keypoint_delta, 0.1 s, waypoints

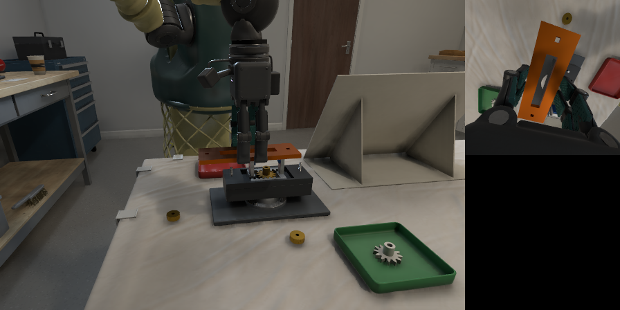R 26 175 474, 0 100 0, -14 0 99, 57. Base. Camera 334, 0 37 93, 100 1 0

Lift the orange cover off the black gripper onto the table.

R480501469497501511500501487 B501500499
